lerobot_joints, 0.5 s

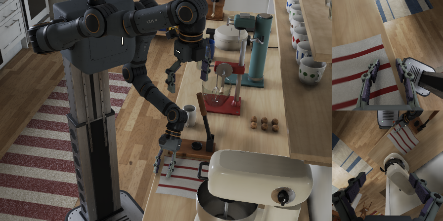R joints 111 -21 4 8 -114 23, 607 5 1459, 0 0 -100, 0 100 0, 106. L joints -18 -8 103 25 -70 109, 391 71 922, 28 -50 -82, -88 -47 -2, 44. Torso joints 934. Camera 1395 -634 2078, -67 48 -57, 57 82 1
{"right_j1.pos": 111.5, "right_j2.pos": -20.8, "right_j3.pos": 3.8, "right_j4.pos": 8.1, "right_j5.pos": -113.8, "right_j6.pos": 22.8, "right_grip.pos": 100, "left_j1.pos": -18.3, "left_j2.pos": -7.5, "left_j3.pos": 103.4, "left_j4.pos": 25.4, "left_j5.pos": -70.3, "left_j6.pos": 108.6, "left_grip.pos": 42, "t1.pos": 933.9}

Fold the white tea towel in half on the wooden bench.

{"right_j1.pos": 110.2, "right_j2.pos": -20.8, "right_j3.pos": 6.0, "right_j4.pos": 7.7, "right_j5.pos": -114.8, "right_j6.pos": 22.9, "right_grip.pos": 100, "left_j1.pos": -17.6, "left_j2.pos": -7.1, "left_j3.pos": 102.8, "left_j4.pos": 25.8, "left_j5.pos": -70.3, "left_j6.pos": 108.8, "left_grip.pos": 34, "t1.pos": 933.8}
